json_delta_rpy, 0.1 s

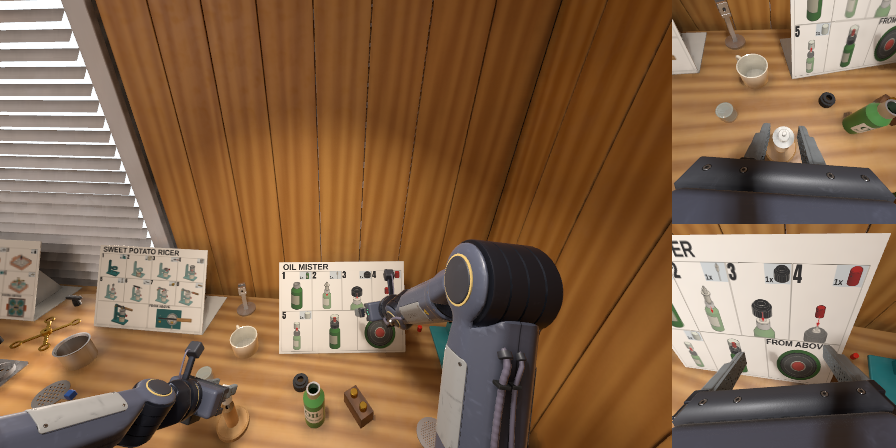R 530 -401 186, 69 -16 -70, -23 -97 0, 110. L 502 44 155, 48 -42 -77, -66 -75 0, 38. Base. Camera 56 -40 778, 80 -38 -46, -43 -90 0

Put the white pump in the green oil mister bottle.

{"left": {"grip": 0.08}}
